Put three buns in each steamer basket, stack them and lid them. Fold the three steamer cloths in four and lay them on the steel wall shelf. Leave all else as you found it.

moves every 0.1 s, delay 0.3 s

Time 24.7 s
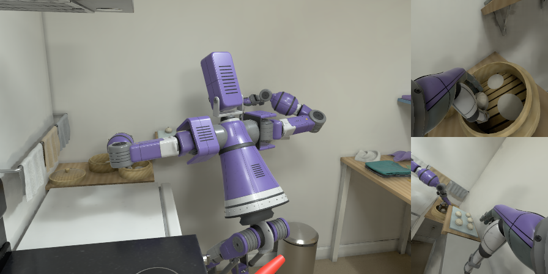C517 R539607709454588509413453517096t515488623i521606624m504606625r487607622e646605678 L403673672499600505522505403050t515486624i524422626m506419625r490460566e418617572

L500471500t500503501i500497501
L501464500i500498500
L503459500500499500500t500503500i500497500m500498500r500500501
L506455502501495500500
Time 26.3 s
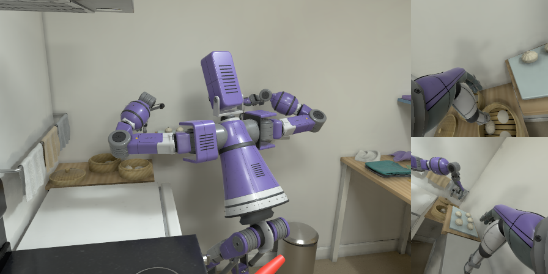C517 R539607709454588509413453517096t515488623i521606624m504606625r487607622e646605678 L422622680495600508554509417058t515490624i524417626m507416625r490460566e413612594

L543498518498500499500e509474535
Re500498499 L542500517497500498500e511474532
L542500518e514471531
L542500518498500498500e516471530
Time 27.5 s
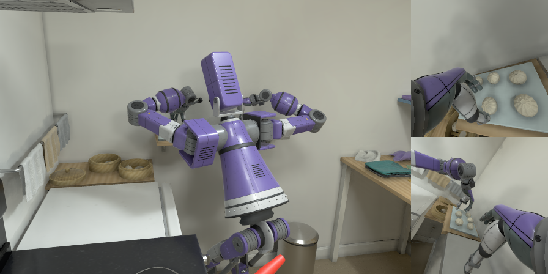C517 R539607709454588509413453517096t515488623i521606624m504606625r487607622e646605678 L468624700499600499562500422058t515490624i524417626m507416625r490460566e425589634

hold
L500500500
hold
Lt500496500i500503500m500503500
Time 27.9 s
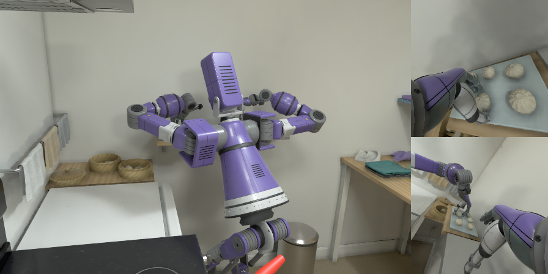C517 R539607709454588509413453517096t515488623i521606624m504606625r487607622e646605678 L468631700500600500562500422058t515490624i524417626m507416625r490460566e424593635

Lt500495500i500505500m500505500
Lt500495500
Lt500496500i500505500m500505500
Lt500496500i500506500m500505500
Lt500496500i500506500m500505500
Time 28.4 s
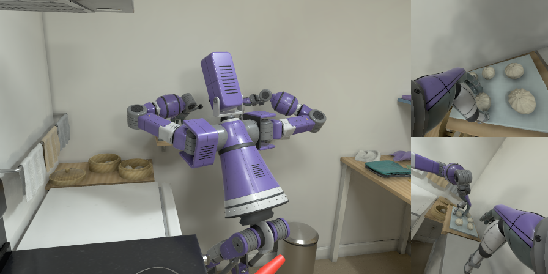C517 R539607709454588509413453517096t515488623i521606624m504606625r487607622e646605678 L468631700500600500562500422051t515486625i524421626m507420625r490460566e424593635

Lt500496500i500506500m500505500
Lt500496500i500506500m500505500
Lt500501500i500502500m500505501
Lm500505500
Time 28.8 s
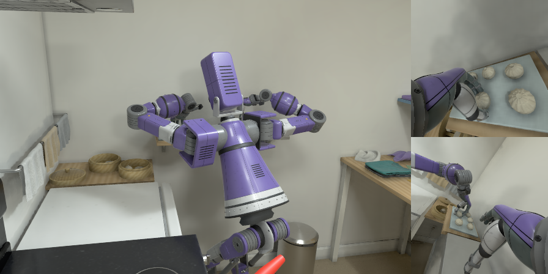C517 R539607709454588509413453517096t515488623i521606624m504606625r487607622e646605678 L468631700500600500562500422040t515482625i524427626m507426625r490460566e424593635

Lt500497499i499504499m500500499
Lt501491499i499505499m500500499r500500498
Lr500500497
L500499500t501493499
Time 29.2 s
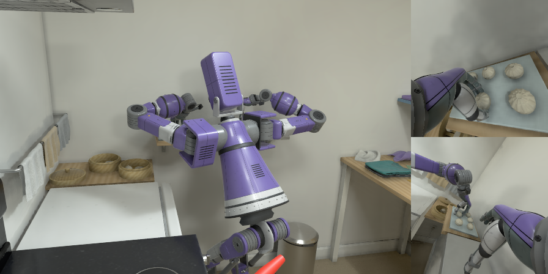C517 R539607709454588509413453517096t515488623i521606624m504606625r487607622e646605678 L468631700500600500562500422038t515483625i524430626m507431626r490460566e424593635

L500493500m499502500r500500497
L501486500i500505499
L501477500r500499498
L497472498
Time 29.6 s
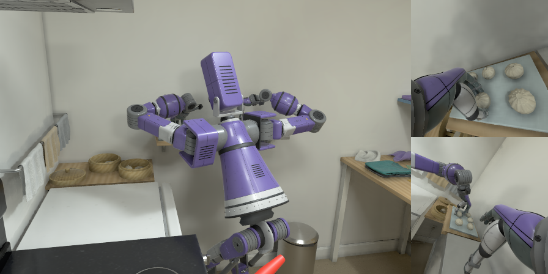C517 R539607709454588509413453517096t515488623i521606624m504606625r487607622e646605678 L468631700500600500562500422035t515480624i524430626m507429625r490460563e424593635

L487471494501500501500
L476476490
L466486486502499501500
L460495484502498501500
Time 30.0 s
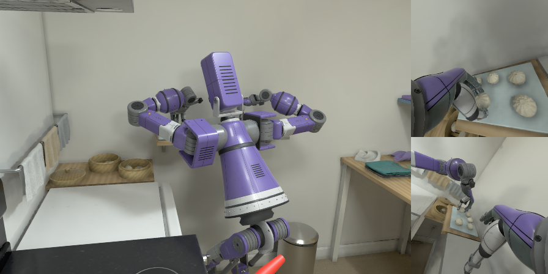C517 R539607709454588509413453517096t515488623i521606624m504606625r487607622e646605678 L467621700500600500562500422034t515480624i524431626m506430625r490459561e425589634

L459500482502499502500
L459500482502499502500e486509459
L458501482502499502500t499496499m501501499r500500499
L458501484502499501500
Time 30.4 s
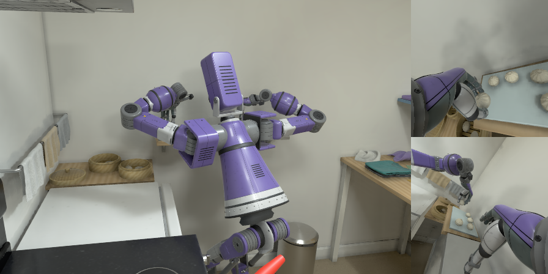C517 R539607709454588509413453517096t515488623i521606624m504606625r487607622e646605678 L453616693498600503563503423033t515479624i524431626m506431625r490459561e420590622

L458504485502499502500
L458509485502498502500
L462519487502498502500
L464527490502498502500t502496500
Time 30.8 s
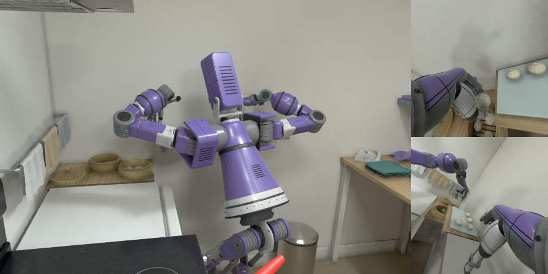C517 R539607709454588509413453517096t515488623i521606624m504606625r487607622e646606678 L436617686496600506564507423033t514479624i524432625m507431625r490459560e415594606

L468532493502498502500
L472534495502498502500
L481538497502499502500
L489541500502499501500e501510487
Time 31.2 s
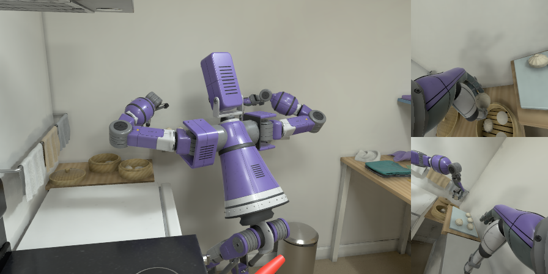C517 R539607709454588509413453517096t515488623i521606624m504606625r487607622e646606678 L420625680493599508565511425033t514479624i524432625m507431624r490459560e414602592

L499543503e501508495
L505543505
L507545504
L505545502
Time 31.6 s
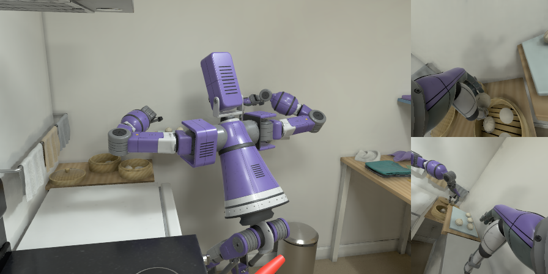C517 R539607709454588509413453517096t515488623i521606624m504606625r487607622e646606678 L413641680491599511567514427033t515479624i524432625m507431624r490459560e414607584

L503539499
L502533499
L501524500
L501518500
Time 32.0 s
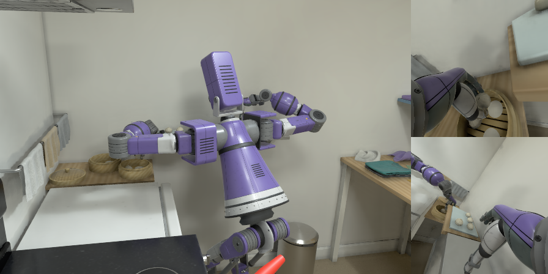C517 R539607709454588509413453517096t515488623i521606624m504606625r487607622e646605678 L415659681491599511567514427033t515479624i524432625m507431624r490459560e414612585

L500509500
hold
hold
hold
